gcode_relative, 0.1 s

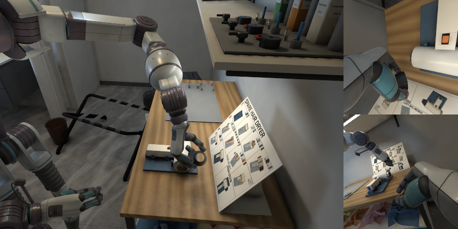R 383 4 67, 8 86 -50, 97 5 25, 6, tips 22 45 153, 30 71 155, 6 71 154. L 692 258 128, 69 28 -67, 20 81 55, 34, tips 21 -20 153, 21 -94 155, 9 -55 80. Base. Camera 817 -338 728, -31 77 -56, 92 38 2

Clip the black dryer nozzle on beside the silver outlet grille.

T1 G91 G1 X0.0 Y0.0 Z0.0 A0.0 B0.0 C0.0 S6.3
T2 G91 G1 X-2.9 Y-5.3 Z-1.1 A3.1 B2.6 C-0.9 S18.2
